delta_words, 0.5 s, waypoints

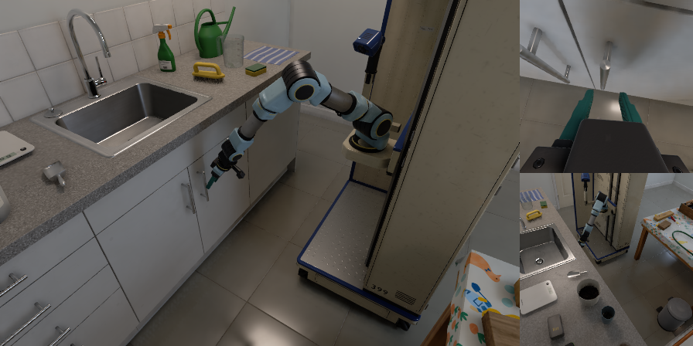R -215 870 1030, -44 87 24, 46 -1 89, 41. Camera 1502, -1 62 78, 100 1 0

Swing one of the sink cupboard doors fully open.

R left 33 down 24 away 11 tipnear 1 tipright 1 close 5
